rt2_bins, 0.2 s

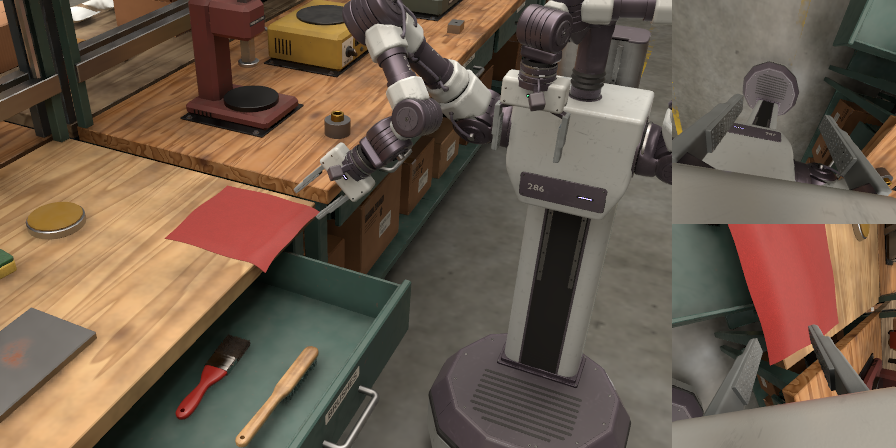R 399 -468 944, 22 -69 -69, 0 -71 70, 62. L 304 -56 1121, 0 0 -100, 0 -100 0, 104. Camera 1564 181 1757, -75 -38 -55, -45 89 0

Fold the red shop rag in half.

0 128 126 113 128 128 128 103 128 128 128 128 128 128 0
